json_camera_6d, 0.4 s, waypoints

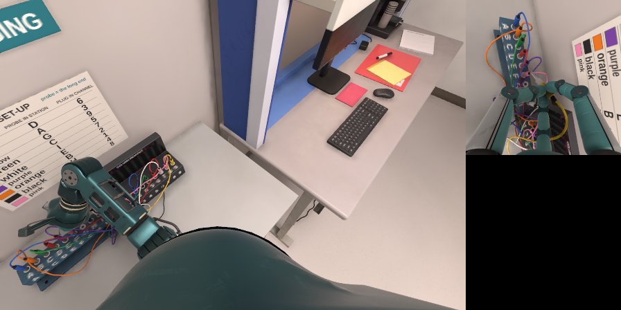R -500 181 642, -68 32 66, -12 -94 33, 4, tips 0 -4 147, 12 7 151, -11 7 151. Base. Camera 1708, 0 -56 -83
{"arm": {"position": [-0.500, 0.181, 0.642], "rotation": [-0.725, -0.142, -0.674, -0.120, -0.938, 0.326], "gripper": 0.004, "thumb": [0.000, -0.004, 0.147], "index": [0.012, 0.007, 0.151], "middle": [-0.011, 0.007, 0.151]}, "base": [0.000, 0.000, 0.000]}

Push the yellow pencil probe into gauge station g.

{"arm": {"position": [-0.498, 0.182, 0.661], "rotation": [-0.560, 0.219, -0.799, -0.384, -0.923, 0.017], "gripper": 0.000, "thumb": [0.000, -0.004, 0.148], "index": [-0.005, 0.001, 0.142], "middle": [0.006, 0.001, 0.142]}, "base": [0.000, 0.000, 0.000]}
